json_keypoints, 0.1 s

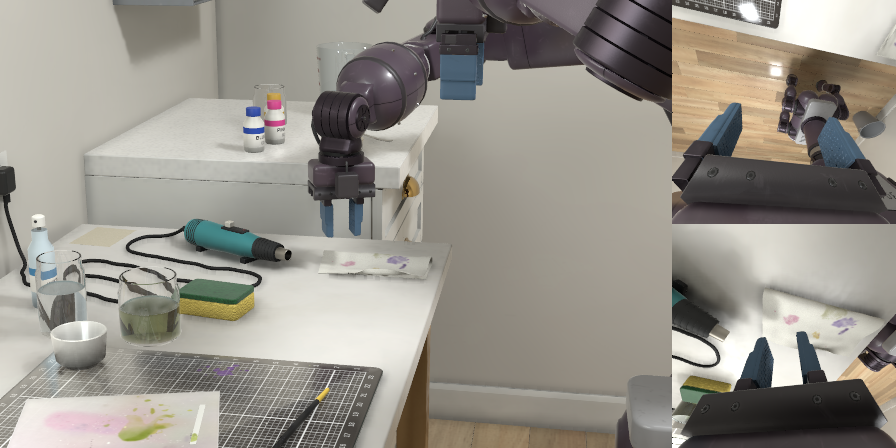R 678 -42 67, 0 0 -100, -91 -40 0, 32. L 468 306 352, 0 0 -100, 0 -100 0, 94. Camera 358 1587 556, 19 -94 -28, -98 -20 0
{"right": {"points": [677.5, -41.9, 187.4, 701.6, -31.9, 67.5, 654.3, -52.8, 67.3]}, "left": {"points": [467.6, 305.9, 472.1, 467.6, 249.0, 352.0, 467.6, 363.0, 352.1]}}

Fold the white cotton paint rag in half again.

{"right": {"points": [684.4, -41.6, 186.6, 709.8, -35.7, 66.6, 659.7, -48.4, 66.6]}, "left": {"points": [467.5, 305.8, 472.3, 467.5, 248.8, 352.2, 467.5, 362.8, 352.3]}}
